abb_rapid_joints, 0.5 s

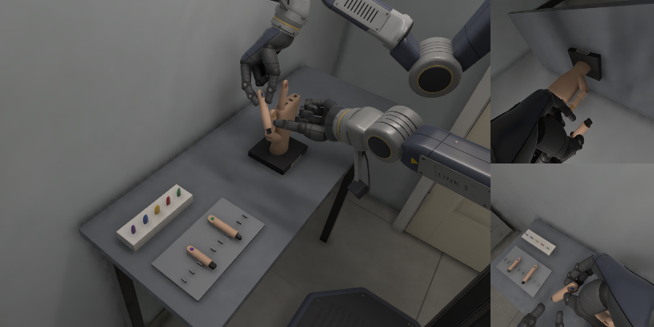R joints -12 30 -8 80 24 -93 26, 466 25 229, -49 35 -79, 87 22 -44, 7, tips 15 36 123, 24 59 125, 5 58 124, -10 41 58, -20 38 54. L joints 23 -34 -40 107 -4 -19 -127, 405 36 202, 95 24 -21, -11 86 50, 14, tips 15 -26 124, 16 -68 126, 7 -43 74, -10 -40 66, -22 -39 59. Torso joints 745. Base. Camera 153 576 650, 38 -61 -69, -80 -59 9
T_ROB_R: MoveAbsJ [-12.3,30.1,-8.1,80.3,24.3,-93.3,25.5], vmax, fine, tool0;
T_ROB_R: g_MoveTo 6.9;
T_ROB_R: Set_thumb [14.9,36.5,123.4];
T_ROB_R: Set_index [24.4,59.2,125.4];
T_ROB_R: Set_middle [5.4,57.6,124.4];
T_ROB_R: Set_ring [-9.7,41.2,57.8];
T_ROB_R: Set_little [-20.1,38.4,53.9];
T_ROB_L: MoveAbsJ [22.8,-33.7,-40.0,107.1,-4.0,-19.2,-127.1], vmax, fine, tool0;
T_ROB_L: g_MoveTo 14.5;
T_ROB_L: Set_thumb [15.2,-25.9,124.3];
T_ROB_L: Set_index [15.5,-67.6,125.8];
T_ROB_L: Set_middle [6.6,-43.1,73.7];
T_ROB_L: Set_ring [-9.9,-40.5,65.5];
T_ROB_L: Set_little [-21.5,-39.3,59.3];
Set_torso [745.4];
Set_base [0.0,0.0,0.0];

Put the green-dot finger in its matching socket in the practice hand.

T_ROB_R: MoveAbsJ [-11.3,21.9,-12.8,101.9,8.6,-96.1,28.9], vmax, fine, tool0;
T_ROB_R: g_MoveTo 0.0;
T_ROB_R: Set_thumb [17.8,55.2,116.3];
T_ROB_R: Set_index [21.9,46.9,120.9];
T_ROB_R: Set_middle [5.4,49.7,120.6];
T_ROB_R: Set_ring [-9.9,41.3,57.3];
T_ROB_R: Set_little [-19.4,38.3,54.2];
T_ROB_L: MoveAbsJ [20.6,-28.1,-29.9,112.1,12.1,-41.1,-124.1], vmax, fine, tool0;
T_ROB_L: g_MoveTo 14.4;
T_ROB_L: Set_thumb [15.4,-25.3,124.3];
T_ROB_L: Set_index [15.4,-67.3,125.8];
T_ROB_L: Set_middle [6.5,-43.2,73.0];
T_ROB_L: Set_ring [-10.0,-40.5,65.6];
T_ROB_L: Set_little [-21.4,-39.4,59.3];
Set_base [-0.1,0.1,0.0];
